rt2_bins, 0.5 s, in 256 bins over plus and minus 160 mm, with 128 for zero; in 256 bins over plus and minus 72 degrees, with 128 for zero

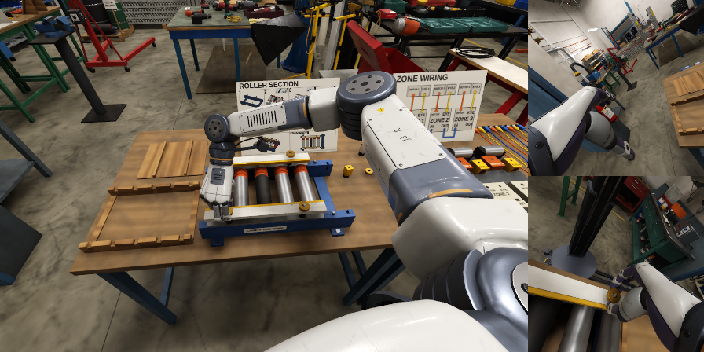R 492 -112 133, 0 0 -100, -81 59 0, 23, tips 15 28 124, 24 67 125, 7 67 125, -10 41 58, -21 40 53. L 441 395 485, 42 0 -91, -91 0 -42, 96, tips 15 12 123, 21 -106 124, 4 -106 125, -13 -107 122, -28 -104 102. Base. Camera 122 -37 653, 61 -31 -72, -45 -89 0

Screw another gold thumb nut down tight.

0 129 128 127 128 128 37 234 128 132 126 128 126 128 127 127 127 128 129 126 128 129 126 128 128 128 128 128 128 0 128 128 128 128 128 128 128 128 128 128 128 128 128 128 128 128 128 128
